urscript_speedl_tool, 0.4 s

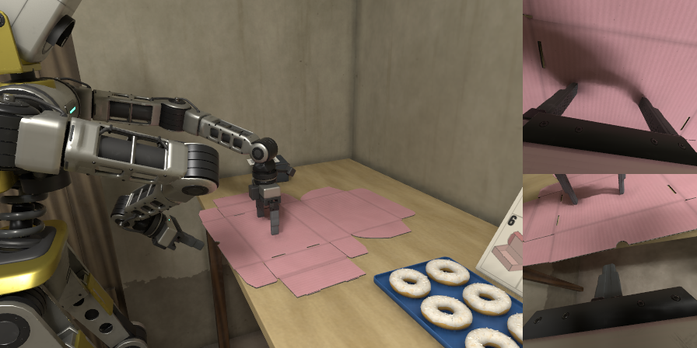R -192 482 865, 70 65 31, 40 0 -92, 0. L -6 462 946, 0 100 0, 32 0 -95, 110. Base. Camera 477, -2 32 95, 100 5 0

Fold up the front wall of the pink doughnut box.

speedl(in_tool([0.011, -0.018, 0.062, 0.00, 0.02, 0.00]), a=5) # right
rq_move(255) # right
speedl(in_tool([0.000, 0.000, 0.000, 0.00, 0.00, 0.00]), a=5) # left
rq_move(0) # left
set_base([0.000, 0.000, 0.000])
